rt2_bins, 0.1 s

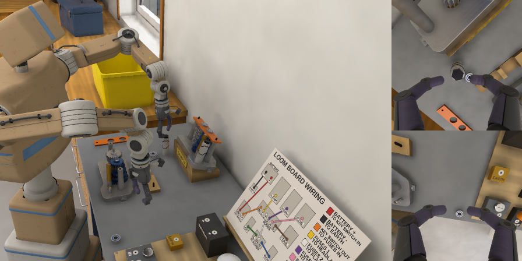R 433 -110 1001, 0 0 -100, 61 -79 0, 36, tips 0 -27 130, 0 26 131. L 432 371 970, 14 -3 -99, -21 -98 0, 45, tips 0 31 130, 0 -30 130. Base. Camera 670 -1065 1865, -6 86 -51, 99 11 7

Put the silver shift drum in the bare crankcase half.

0 128 128 128 128 128 128 183 128 128 128 128 128 128 129 127 123 128 128 123 179 128 122 128 128 132 128 128 128 128
